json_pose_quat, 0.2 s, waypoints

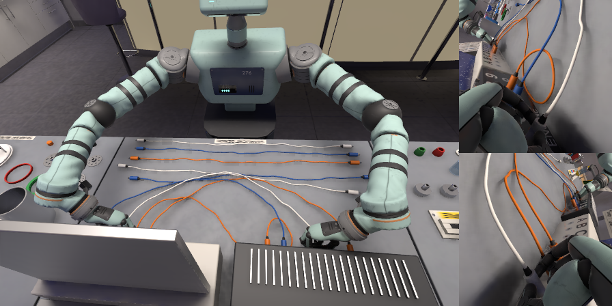R 653 -288 37, 30 1 -95, -4 100 0, 3, tips 15 28 90, 15 49 91, 5 37 53. L 656 223 36, 28 -2 -96, 5 100 -1, 2, tips 14 -28 90, 15 -48 91, 5 -37 53. Base. Camera 857 60 634, -65 -10 -75, -8 99 -6
{"right": {"position": [0.653, -0.288, 0.037], "rotation": [0.154, -0.019, 0.988, 0.005], "gripper": 0.003, "thumb": [0.015, 0.028, 0.090], "index": [0.015, 0.049, 0.091], "middle": [0.005, 0.037, 0.053]}, "left": {"position": [0.656, 0.223, 0.036], "rotation": [0.141, 0.026, 0.990, -0.007], "gripper": 0.002, "thumb": [0.014, -0.028, 0.090], "index": [0.015, -0.048, 0.091], "middle": [0.005, -0.037, 0.053]}, "base": [0.000, 0.000, 0.000]}

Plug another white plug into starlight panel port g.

{"right": {"position": [0.656, -0.287, 0.037], "rotation": [0.141, -0.026, 0.990, 0.001], "gripper": 0.000, "thumb": [0.015, 0.034, 0.088], "index": [0.017, 0.042, 0.087]}, "left": {"position": [0.655, 0.222, 0.036], "rotation": [0.142, 0.028, 0.990, -0.007], "gripper": 0.000, "thumb": [0.015, -0.042, 0.083], "index": [0.019, -0.034, 0.082], "middle": [0.005, -0.038, 0.053]}}
